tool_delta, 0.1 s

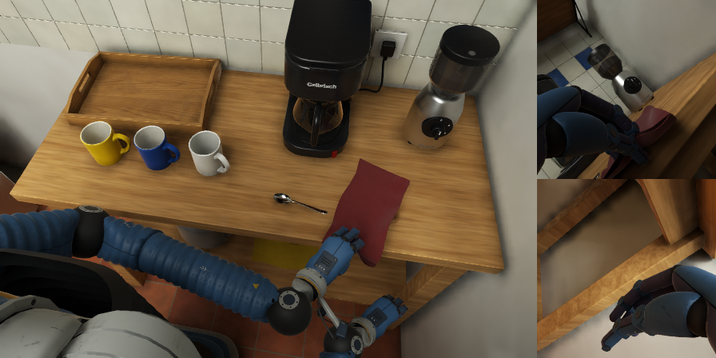R 296 1052 243, 40 91 14, 70 -40 59, 15, tips 15 27 144, 23 56 142, 6 56 142, -11 57 138. L 177 807 331, 45 73 51, -44 68 -58, 0, tips 15 -33 144, 24 -48 143, 6 -49 143, -10 -44 138. Camera 1667, -1 84 55, 100 2 0

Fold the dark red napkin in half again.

R500500500500500500501t500500500i500500500m500500500 L500497499500500500499t501484499i497509496m500506497r500502499
